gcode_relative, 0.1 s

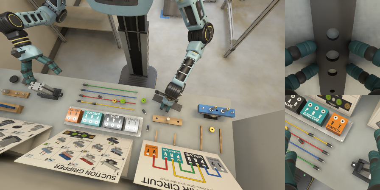R 446 -302 286, 58 34 -74, 50 -87 0, 112, tips 19 -66 131, 19 66 131, -19 66 131, -19 -66 131. L 398 313 -3, 0 0 -100, -96 28 0, 38, tips 19 27 112, 19 -27 111, -19 -27 111, -19 27 112. Base. Camera 651 225 803, -33 -9 -94, -17 98 -4

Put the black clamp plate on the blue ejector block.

T2 G91 G1 X0.0 Y0.0 Z0.0 A0.0 B0.0 C0.0 S29.8
